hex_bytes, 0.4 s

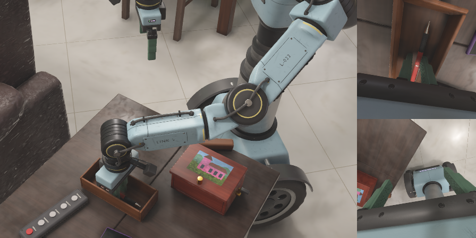R -40 753 992, 0 100 0, -24 0 97, 110. L -94 977 652, 0 100 0, -52 0 -85, 18. Camera 994, 4 73 68, 100 -6 0

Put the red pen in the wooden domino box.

8008008008008008000008027FE72B800800800D5F
